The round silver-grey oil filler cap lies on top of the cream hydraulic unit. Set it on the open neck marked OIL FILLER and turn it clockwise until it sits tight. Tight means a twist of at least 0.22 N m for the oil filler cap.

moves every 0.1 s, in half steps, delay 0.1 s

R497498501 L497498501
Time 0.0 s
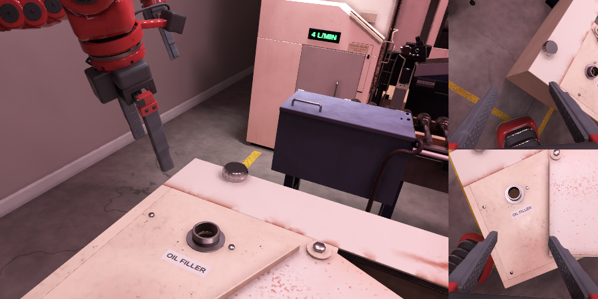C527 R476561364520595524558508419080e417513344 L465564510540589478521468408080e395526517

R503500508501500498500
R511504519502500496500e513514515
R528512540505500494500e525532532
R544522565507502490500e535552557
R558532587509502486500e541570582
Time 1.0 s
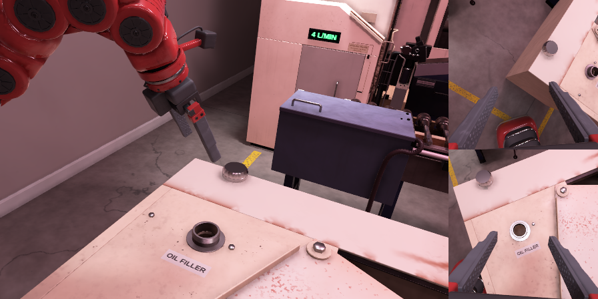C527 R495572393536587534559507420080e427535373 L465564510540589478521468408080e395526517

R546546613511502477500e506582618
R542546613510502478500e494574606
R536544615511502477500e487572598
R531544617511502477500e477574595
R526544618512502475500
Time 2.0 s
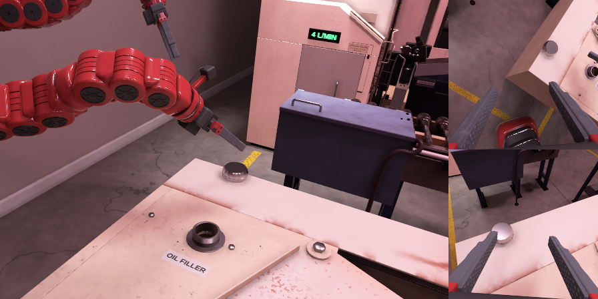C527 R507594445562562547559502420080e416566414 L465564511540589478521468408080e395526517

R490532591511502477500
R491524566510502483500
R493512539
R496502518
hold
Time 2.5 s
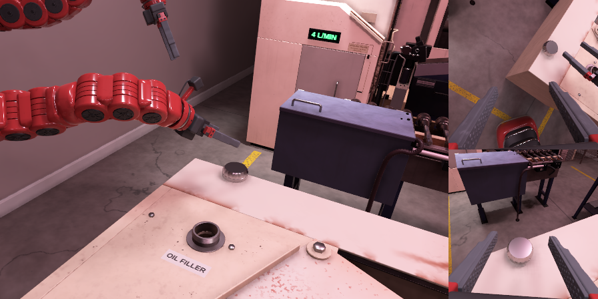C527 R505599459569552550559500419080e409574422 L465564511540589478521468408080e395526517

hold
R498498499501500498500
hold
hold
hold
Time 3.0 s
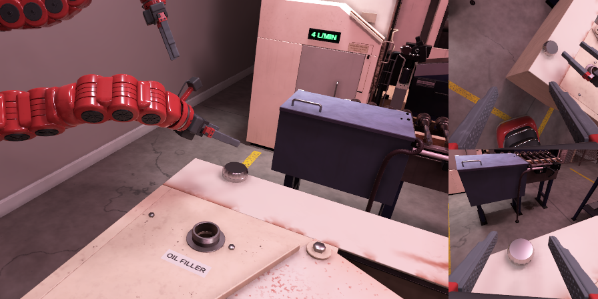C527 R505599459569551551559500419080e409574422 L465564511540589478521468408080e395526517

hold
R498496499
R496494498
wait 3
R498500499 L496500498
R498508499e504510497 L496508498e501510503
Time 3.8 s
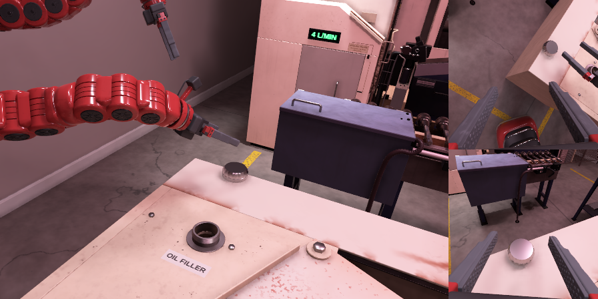C527 R505599459569551551559500419080e409574423 L465564511540589478521468408080e395526517

R498524499e504526497 L496526498e501526503
R498544499e504544497 L498544499e502544501
R498558499e502554496 L498558499e501556498
R498554499e504552497 L498554499e502554501
R498552499e503552499 L496552498e501552503
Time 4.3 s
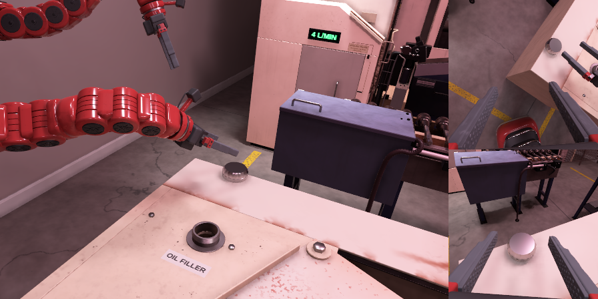C527 R505609459569551550559500419080e408583422 L465574511540589478521468408080e395535517

R498546499e503550499 L496546498e501550503
R498540499e504546500 L496540498e503544504
R498524499e504532500 L499524497e504530506
hold
hold
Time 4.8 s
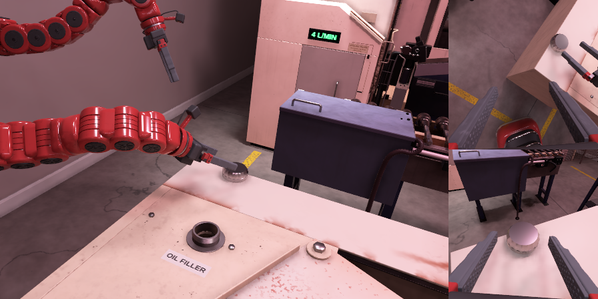C527 R505617459569551551559500419080e409592422 L465582510540589478521468408080e395544517

hold
hold
hold
R502502501
R505508503
R514516509
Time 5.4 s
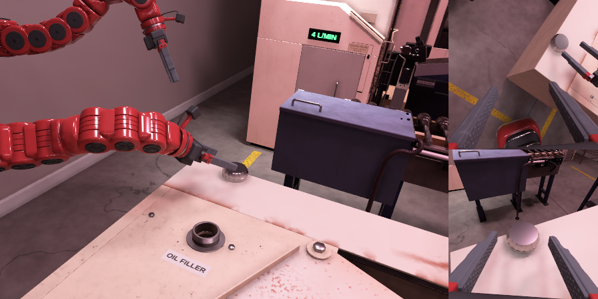C527 R506617459569551551559500419080e409592422 L465582510540589478521468408080e395544517

R520524514
R529530518
R531534519
R532536517
R525534517
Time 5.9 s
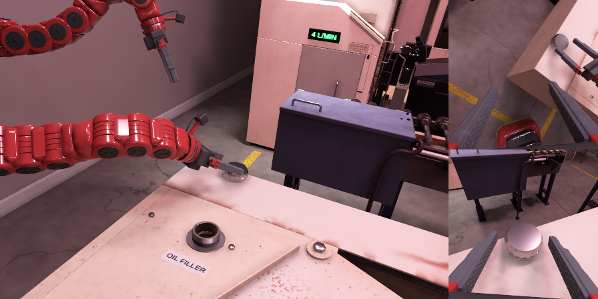C527 R511624464569552550559500419080e416593418 L465582510540589478521468408080e395544517

R521522512 L496498498
R513516506
hold
hold
R498498499
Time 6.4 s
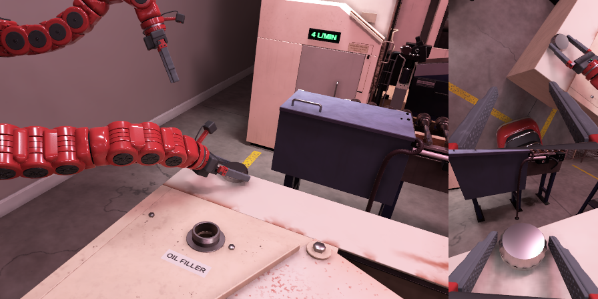C527 R515629466569551550559500419080e420592415 L465582510540589478521468408080e395544517

R498498499500500500460
R498498499500500500460
R498498499500500500460
R497498501500500500460
R498498499500500500490
R498498499500500500490
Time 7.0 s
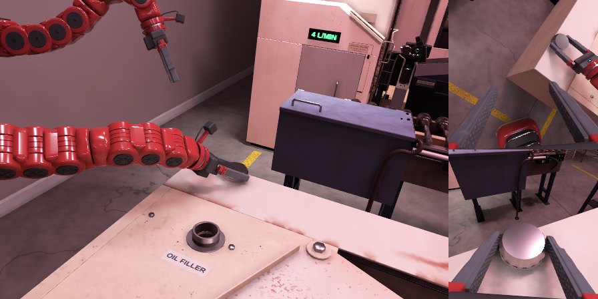C527 R515629466569551550559500419071e420592415 L465582510540589478521468408080e395544517

R498494499500500500490
R496474498
R496450494
R493432486
R496426476
R494448480
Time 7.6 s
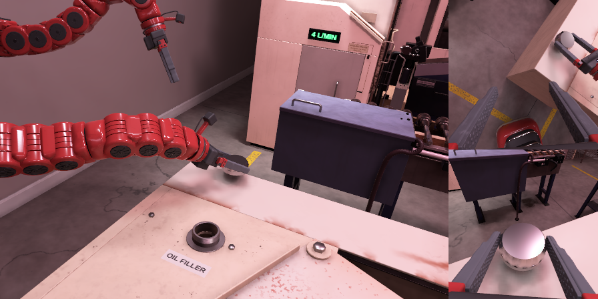C527 R514619464569552551559500419071e418590417 L465582510540589478521468408080e395544517

hold
hold
hold
R499494497
hold
hold
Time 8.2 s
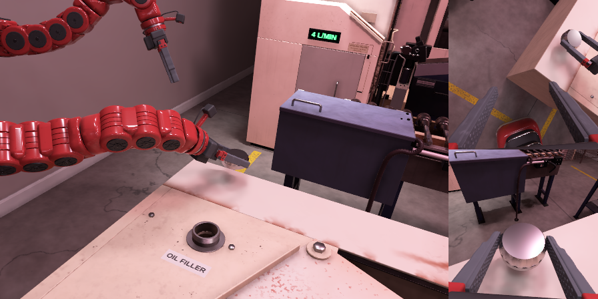C527 R514616463569552550559500419071e418588418 L465582510540589478521468408080e395544517

hold
R499494497
hold
hold
R498496499
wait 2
R493496481
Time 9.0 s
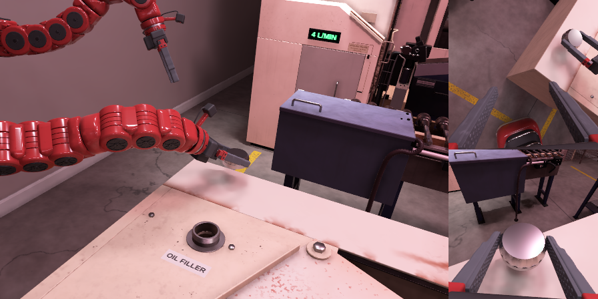C527 R514616462569552550559500419071e418588417 L465582510540589478521468408080e395544517

R487496458
R480496422500504500500
R470500395500504500500
R469496374498506499500
R464500370
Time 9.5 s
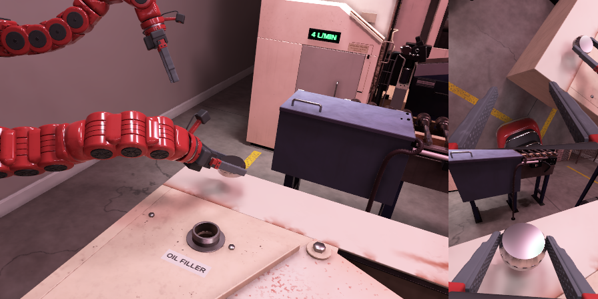C527 R510615445571551549557500418071e413592414 L465582510540589478521468408080e395544517

R466498366499504502500
R466502366499506502500
R467500365500506500500
R467500369500504500500
R470510382
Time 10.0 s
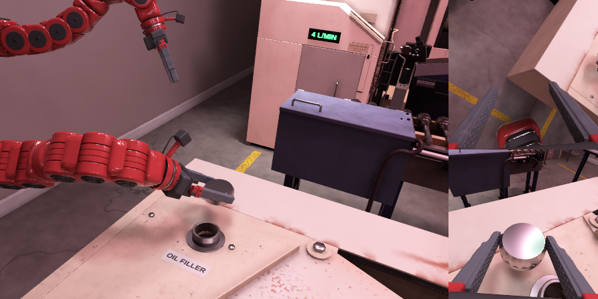C527 R503615416573551545553499415071e409596403 L465582510540589478521468408080e395544517

R473520399499502502500
R480524426
R487522454
R492514479
R495504491
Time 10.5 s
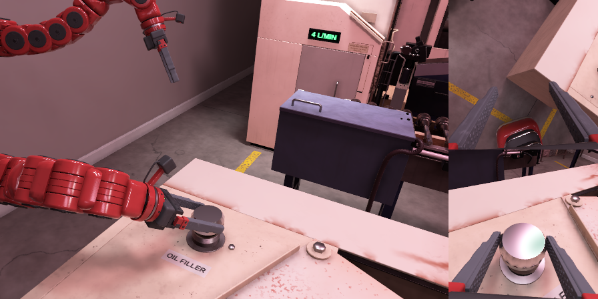C527 R499620401573552545552500415071e407599393 L465582510540589478521468408080e395544517

hold
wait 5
R499498502
hold
hold
hold
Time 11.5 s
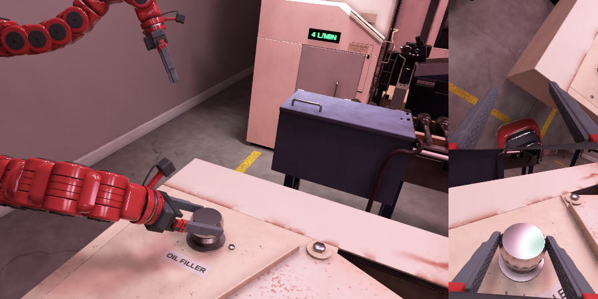C527 R499621401573552544552500415071e407600393 L465582510540589478521468408080e395544517

R496502498
R495506497
R495508497
R496506498
hold
R499500497
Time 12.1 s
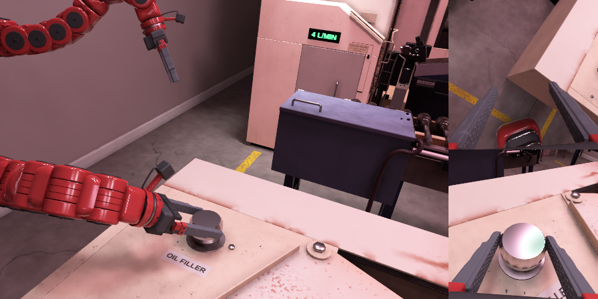C527 R498622400573552544552500415071e407601393 L465582510540589478521468408080e395544517

R501500498
R500500500
R497502501
R497506501
R497508501
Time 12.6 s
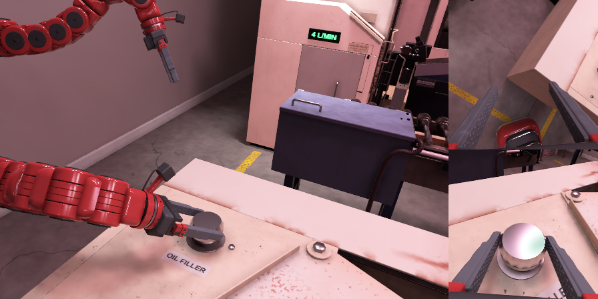C527 R499623400573552544552500415071e406601393 L465582510540589478521468408080e395544517

R497508501
hold
hold
hold
R497498501500500500514
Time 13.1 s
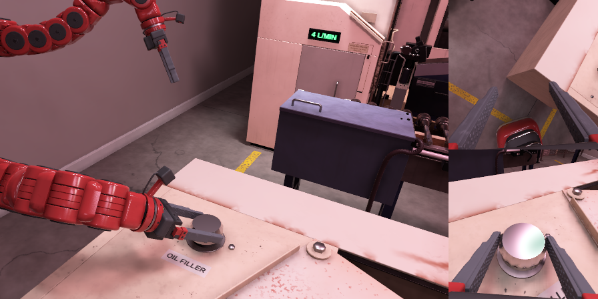C527 R499625400573552545552500415071e406602393 L465582510540589478521468408080e395544517

hold
hold
R498498499
hold
R498498499496498505500
R496500498490494513500
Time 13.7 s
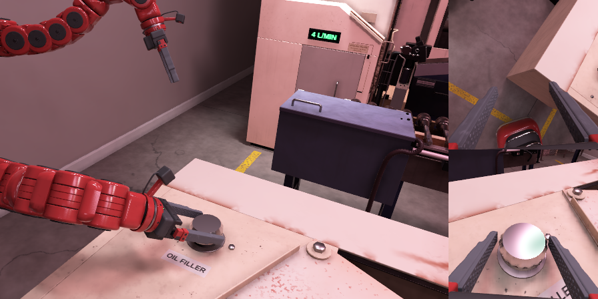C527 R498625400573553544552500415080e406601393 L465582510540589478521468408080e395544517

R496500498482492520500
R496500498476488526500
R496502498473488529500
R495500497474488532500
R495500497474488532500
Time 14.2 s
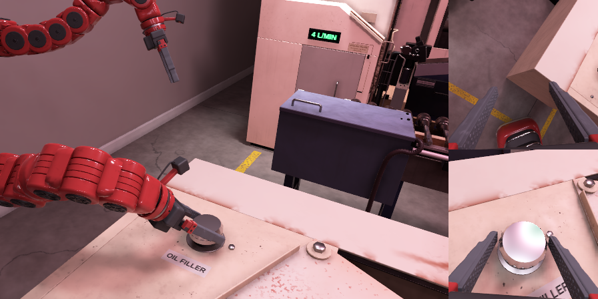C527 R498626400557572539560496420080e416593391 L465582510540589478521468408080e395544517

R495498496472488531500
R495498497472488531500
R495498497472488531500
R493498497472488531500
R495498497472486531500
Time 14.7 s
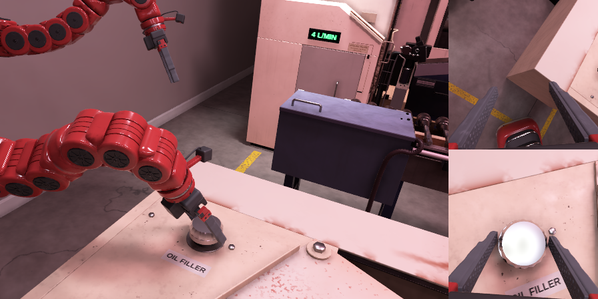C527 R497627400534590526568496427080e428581389 L465582510540589478521468408080e395544517

R495494496473488529500e559416488
R495496497474486532500
R492498494472486531500
R492498494473488529500e566400501
R491496496477490525500e559402515
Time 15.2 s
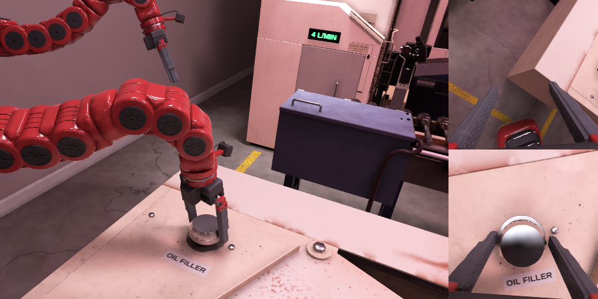C527 R497627399509599508576498435080e441561387 L465582510540589479521468408080e395544517

R495492497482488518500e552404527
R494490499490468511500
R494492499496442505500 L496498500
R494494499499414502500
R496496498498394499500
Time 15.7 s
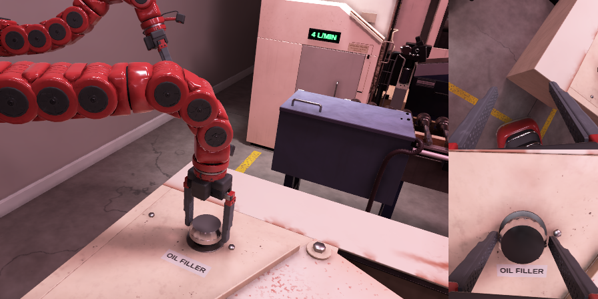C527 R496627399500600500593501463080e448547390 L465582510540589478521468408080e395544517

R497496501500382500500 L498498499
R496498503501378498500
R497498501500376500500 L498498499
R496498500500376500500
R496496500500376500500
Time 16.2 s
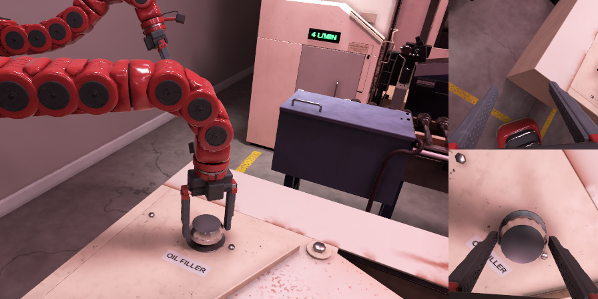C527 R497627399500600500586500552080e449547391 L465582510540589478521468408080e395543517

R496496500500378500500
R496496498500378500500
R496498500500376500500
R496498500500376500500
R496498500500378500500
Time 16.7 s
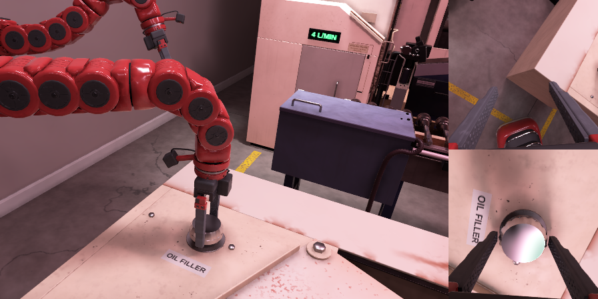C527 R497627399500600500508500600080e449546391 L465582510540589478521468408080e395543517

R496496500500392500500
R496496500500410500500
R496496500500442500500
hold
hold
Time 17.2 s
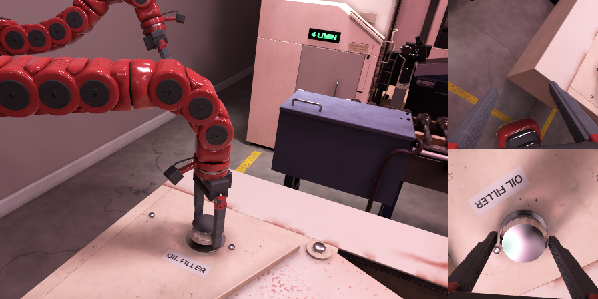C527 R497627399500600500450500587080e449546391 L465582510540589478521468408080e395543517

R496498500501498498460
R496498500501500498460
R496496498500500500460
R496496498500502500490
R496496498500506500490
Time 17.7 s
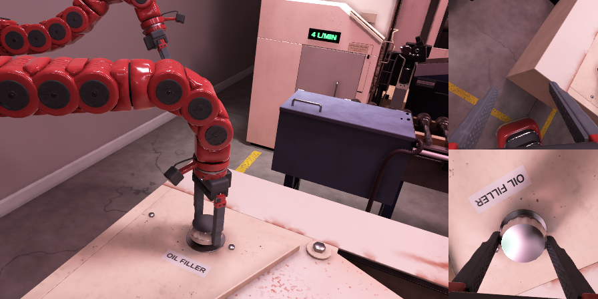C527 R497627399500600500450500586071e449546391 L465582510540589478521468408080e395543517

R496496498500538500490
R496498498500574500500
R496498498500606500500
R496498500500622500500
R496498500500630500500e504504502
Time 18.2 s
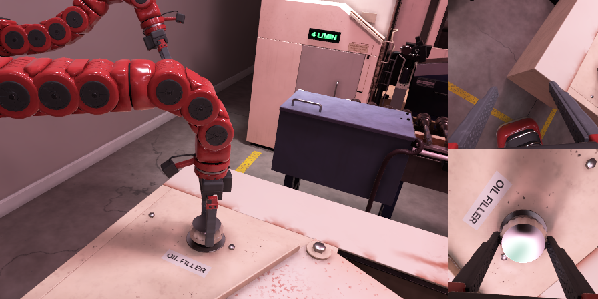C527 R497627399500600500503500600071e449547391 L465582510540589478521468408080e395543517

R496498500500632500500
R496498500500634500500e503502504
R496498500500634500500
R495498502500634500500
R496498503500632500500e501514507
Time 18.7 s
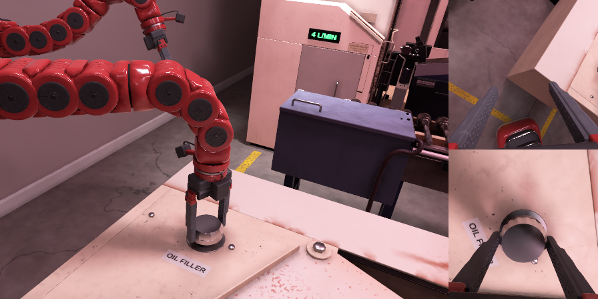C527 R497627399500600500587500549071e449547390 L465582510540589478521468408080e395544518

R496498503500632500500
R496498503500634500500
R498498504498634499500e500520513
R499498502498632499500e505500509
R499498502498624499500e506486505
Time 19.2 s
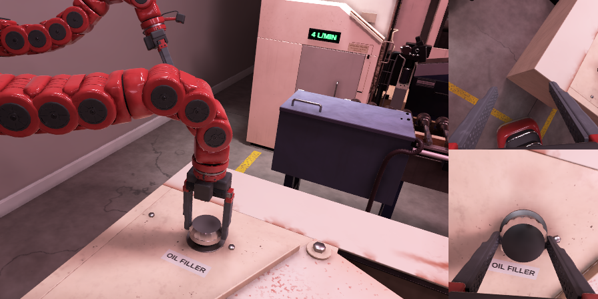C527 R496627399499600500588501452071e448552391 L465582510540589478521468408080e395544517

R499498502498614499500e505492504
R501498503498596499500
R501498503499578497500
R501498503499550497500
R500498500501528498490
